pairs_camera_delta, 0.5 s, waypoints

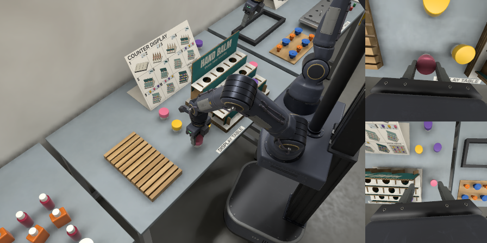R 314 -493 1498, -16 53 84, 59 -63 50, 61. L 67 77 1378, 0 63 78, 67 -57 46, 48. Base. Camera 1183, 0 -63 -78

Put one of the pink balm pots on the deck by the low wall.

R: position x=+1 y=+0 z=+0 | L: position x=+34 y=-83 z=-43 rotation rx=-0.1 ry=+0.1 rz=-0.1 grip=-10 | base forward=+0 left=+0 turn_left=+0.0
